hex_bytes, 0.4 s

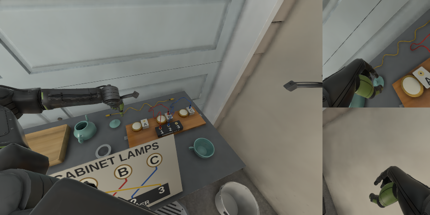R 608 302 252, 43 81 -39, 72 -5 69, 14, tips 15 26 124, 16 67 126, 6 43 74, -10 40 67, -21 39 60. L -232 499 443, -4 100 -9, 31 -7 -95, 11, tips 15 -29 125, 16 -66 126, 6 -43 75, -10 -40 66, -21 -39 59. Base. Head 17 46. Camera 646, 0 72 70, 100 0 0

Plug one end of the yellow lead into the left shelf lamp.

7FC7FB7FF800800800DAA8008008008008008008008008008008008008008008005FD54C8B78A4474789E1C800800800800800800800800800800800800800800800800800800800800
